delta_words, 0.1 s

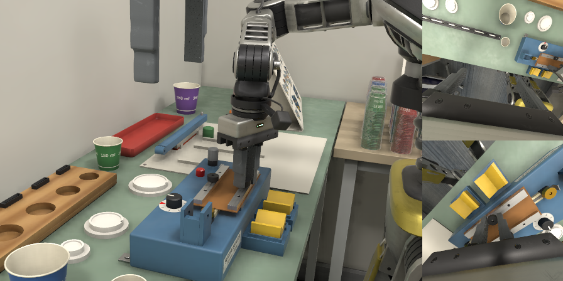R 75 346 818, 0 100 0, -71 0 -70, 21. L -34 79 477, 0 100 0, 31 0 95, 110. Base. Camera 1261, 1 32 95, 100 -4 0

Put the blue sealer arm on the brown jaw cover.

R away 1 cw 28 close 3 L right 0 B500500500
